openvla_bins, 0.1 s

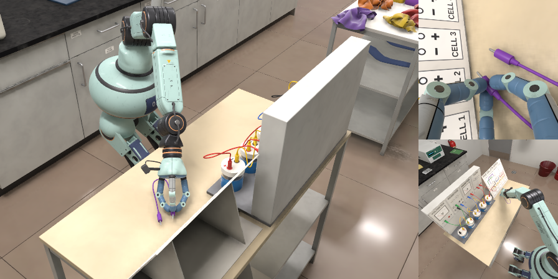R -109 204 1297, 3 99 -15, -5 15 99, 8, tips 0 -11 143, 12 4 144, -12 4 145. Base. Camera 984, 2 -79 -61

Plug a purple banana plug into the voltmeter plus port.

128 125 127 128 128 128 1 128 128 128 128 128 128 128 128 128 128 128 128
